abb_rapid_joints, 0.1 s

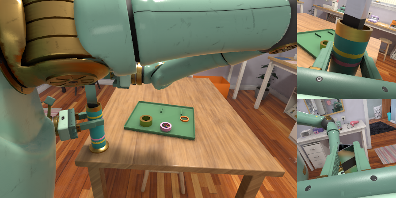R joints 66 104 -89 129 0 59 -147, 339 -262 1039, 34 94 1, 94 -34 -1, 27. L joints 78 -6 -123 87 93 42 137, 337 -265 877, 9 -100 0, -100 -9 0, 48. Torso joints 281. Camera -165 -269 1192, 84 -29 -45, -32 -95 2
T_ROB_R: MoveAbsJ [65.5,104.5,-89.1,129.1,-0.5,58.5,-147.0], vmax, fine, tool0;
T_ROB_R: g_MoveTo 27.1;
T_ROB_L: MoveAbsJ [77.9,-6.0,-123.4,87.2,93.4,41.8,137.0], vmax, fine, tool0;
T_ROB_L: g_MoveTo 48.5;
Set_torso [280.6];

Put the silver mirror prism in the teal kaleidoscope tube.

T_ROB_R: MoveAbsJ [64.9,103.2,-90.7,128.1,-0.4,58.6,-149.3], vmax, fine, tool0;
T_ROB_R: g_MoveTo 21.9;
T_ROB_L: MoveAbsJ [77.9,-6.0,-123.4,87.2,93.3,41.8,137.0], vmax, fine, tool0;
T_ROB_L: g_MoveTo 42.8;
